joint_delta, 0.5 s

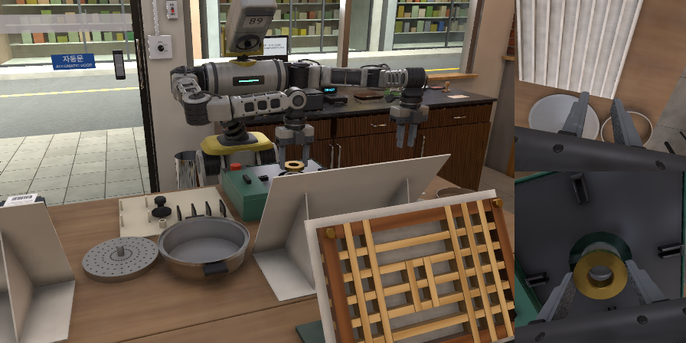R joints 82 5 -83 86 -98 96 -99, 411 53 105, 0 0 -100, 1 100 0, 66. L joints 85 64 -75 82 86 -99 17, 474 416 154, 1 0 -100, 1 100 0, 30. Torso joints 377. Base. Camera 1559 -443 564, -89 29 -36, 31 95 -1

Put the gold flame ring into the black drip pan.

R494501493504490492503494 B500500500
